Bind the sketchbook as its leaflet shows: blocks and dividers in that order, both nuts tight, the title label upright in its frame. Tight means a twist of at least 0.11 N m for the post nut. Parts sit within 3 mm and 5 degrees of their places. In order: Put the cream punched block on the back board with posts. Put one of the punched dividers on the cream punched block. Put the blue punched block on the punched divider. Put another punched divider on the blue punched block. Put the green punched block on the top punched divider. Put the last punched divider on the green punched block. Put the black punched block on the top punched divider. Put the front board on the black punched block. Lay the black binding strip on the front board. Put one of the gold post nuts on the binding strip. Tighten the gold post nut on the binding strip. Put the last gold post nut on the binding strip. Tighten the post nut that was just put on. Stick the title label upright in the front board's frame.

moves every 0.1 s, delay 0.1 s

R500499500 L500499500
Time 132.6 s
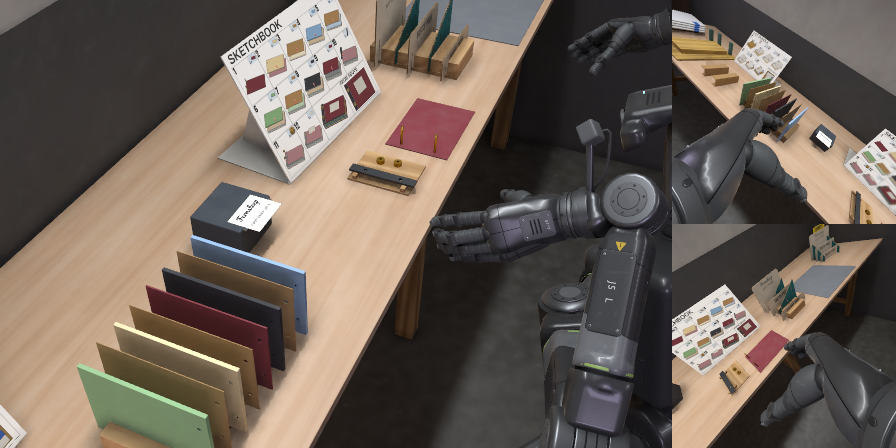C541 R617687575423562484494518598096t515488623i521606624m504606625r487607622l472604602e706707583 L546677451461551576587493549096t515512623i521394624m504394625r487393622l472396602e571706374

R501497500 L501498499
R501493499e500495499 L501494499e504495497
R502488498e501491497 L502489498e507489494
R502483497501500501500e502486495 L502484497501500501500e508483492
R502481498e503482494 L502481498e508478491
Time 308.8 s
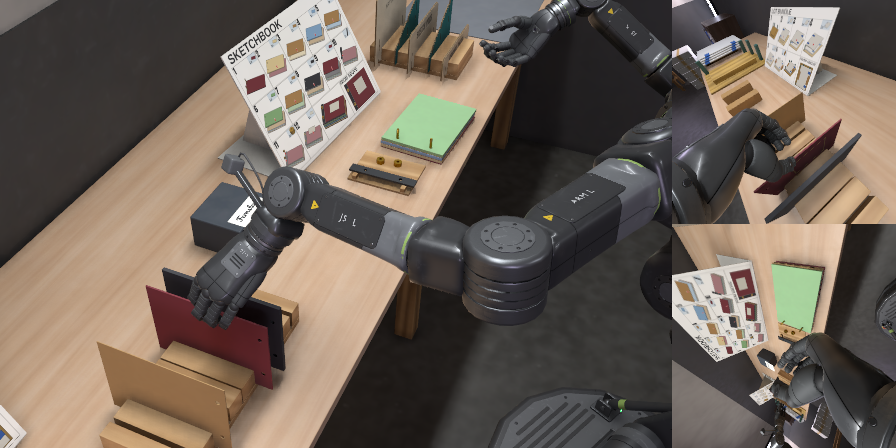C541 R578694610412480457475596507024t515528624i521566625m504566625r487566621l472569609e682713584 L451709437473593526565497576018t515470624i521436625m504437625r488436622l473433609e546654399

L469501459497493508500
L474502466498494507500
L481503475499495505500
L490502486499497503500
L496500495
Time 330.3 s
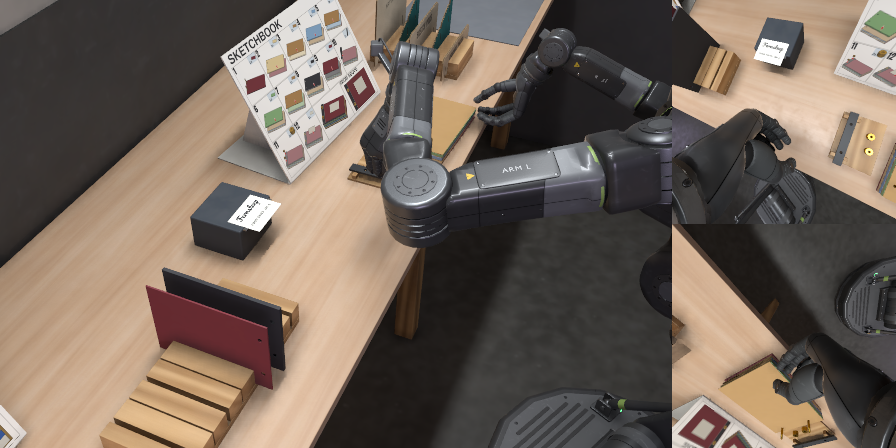C541 R582744625410538520538592493016t515533624i521562625m504565626r488562621l473564609e678720575 L522715534533586538579453539020t515471624i521436625m504436625r487435622l473433609e527671447

R504463492500490509500t500497500i500502500m500501499r500502500l500502500 L468495459497491509500t500501501i500500501l500501500
R500464492501488512500 L467495460497491509500t500496499i500502499m500501499
R498468492501487512500t500498500i500502500m500502500r500502500l500503500e505498501 L468495461497491509500t500501500i500499500m500501500
R496469491501486513500l500502500e502498500 L467495459497491509500i500499500
R495470491501486513500t500498500i500502500m500502500r500502500l500502500e501498501 L468495459498491509500m500500501
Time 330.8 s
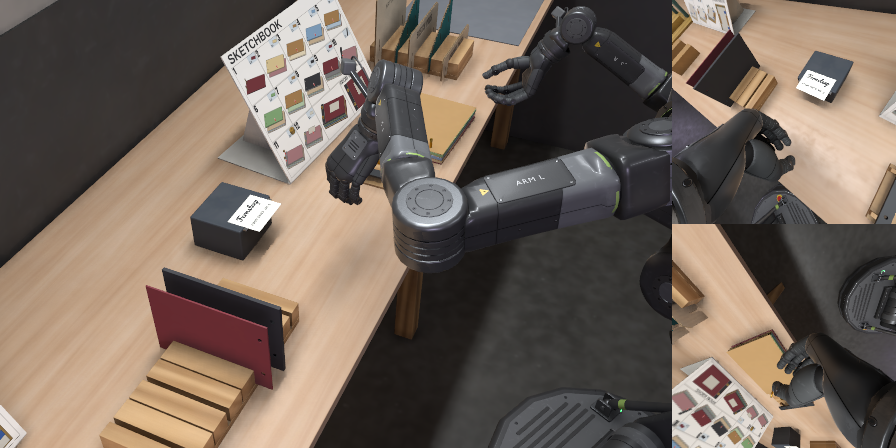C541 R583725620403524505524597499020t515529624i521564625m504564625r488565621l473567609e683719577 L504713512513592537578467554015t515467624i521438625m504437625r487436622l473434609e529666430

R496470491501486513500 L467495459498491509500
R496470491501486513500 L468495460497491509500
R496470491501486514500 L468495460497490509500
R496471492501486513500 L468495460497490509500
R495470492501486513500 L467495460497491509500
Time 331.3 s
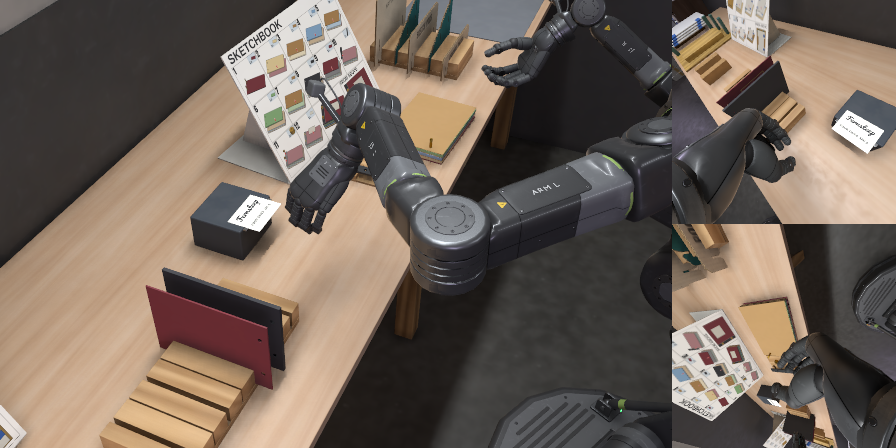C541 R580709615402501481500600503024t515527624i521566625m504566625r488567621l473569609e682718579 L485712491492594534572482567018t515469624i521436625m504437626r487436622l473434609e533663418

R495471492501487513500 L467495460497491509500
R496474492501488512500e488496502 L467496460498491509500
R497478494501490509500e488496501 L468496460498491509500
R499486496501494506500 L468497460497490509500
L468498461497490509500
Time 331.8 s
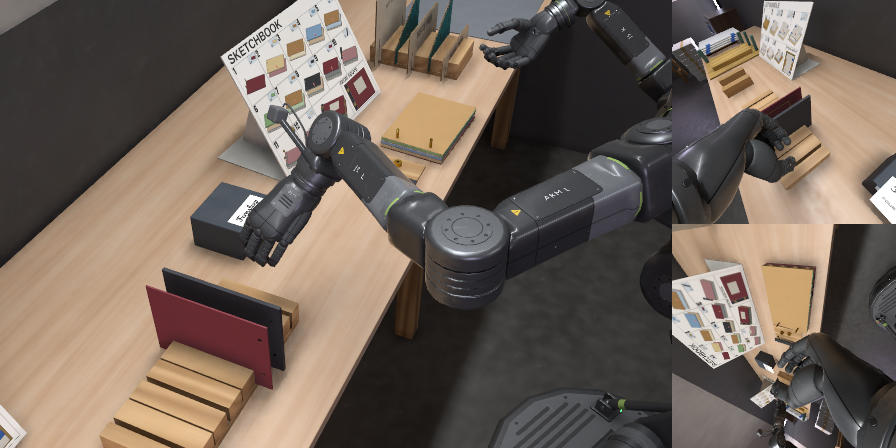C541 R578695610410482459479598503024t515527624i521566625m504566625r488567621l473569609e677715581 L466710470473592527561495579018t515469624i521436625m504437626r487436622l473434609e537660410

L474500468498492508500
L481501476498495506500
L490501487499497504500
L496500495
hold
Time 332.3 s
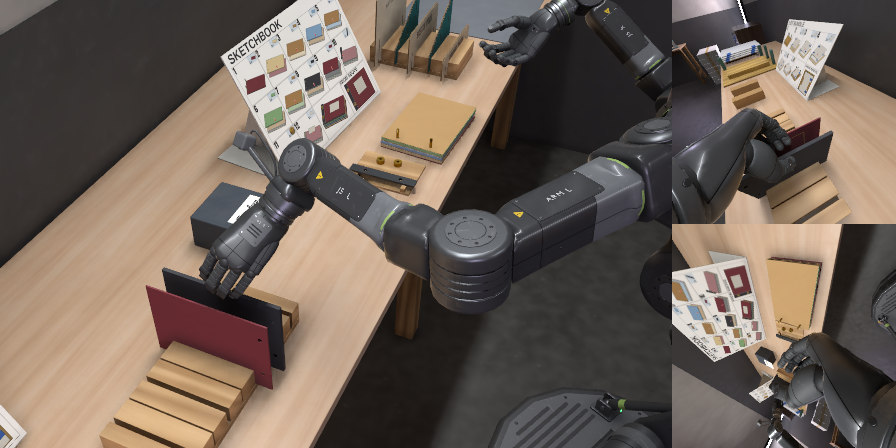C541 R577694609412480457477597503024t515527624i521566625m504566625r488567621l473569609e677715581 L453711455460589519551505586018t515469624i521436625m504437626r487436622l473434609e538660409

hold
L502498500
R501499500
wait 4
R502499501 L502498501
hold
hold
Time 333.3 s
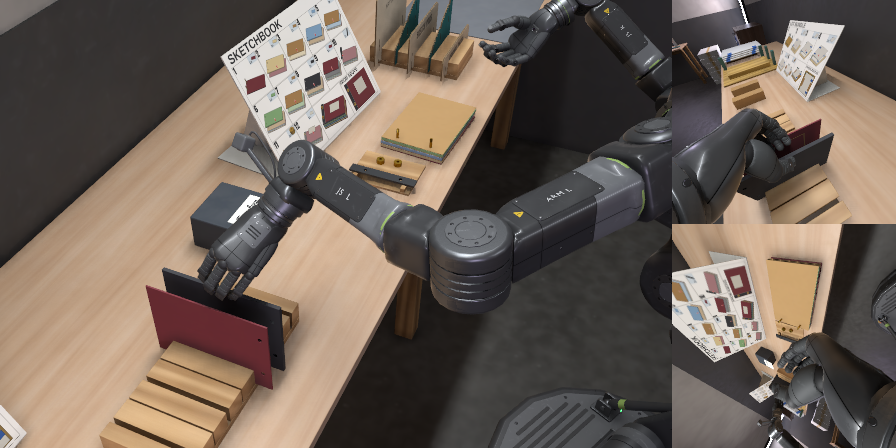C541 R577694610412480457477597503024t515527624i521566625m504566625r488567621l473569609e677715581 L452711455459589519551505586018t515469624i521436625m504437626r487436622l473434609e538660409

hold
R502500500 L501510500
L501521500
L502526500
L502523499t500499500i500502500m500504499r500503500l499502500
L501513498t500496500i500504500m500506499r500505500l499505500
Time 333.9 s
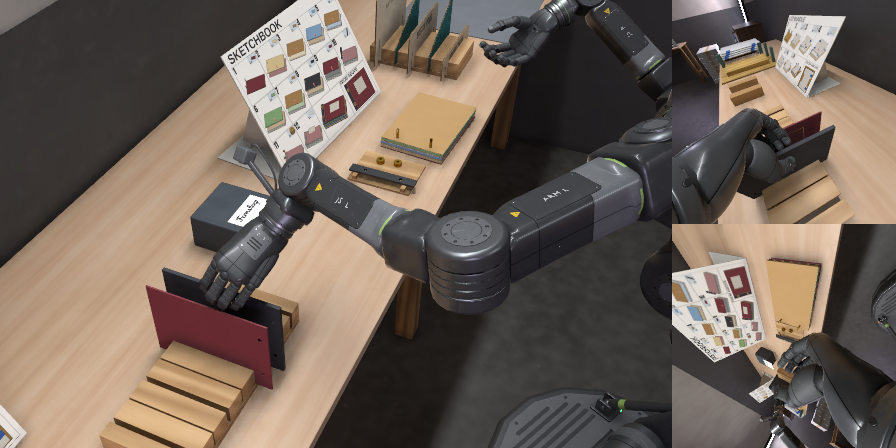C541 R578694610412480457477597503024t515527624i521566625m504566625r488567621l473569609e677715581 L452718455459589519551505586018t515469624i521436625m504437626r487436622l473434609e538662410

L500503498i500504500m500505500r500505500l500505500
L500500497t500497500i500505500m500504500r500505500l500505500
Lt500497500i500505500m500505500r500505500l500505500
Lt500497500i500505500m500505500r500505500l500505500
Lt500497500i500505500m500505500r500505500l500505500
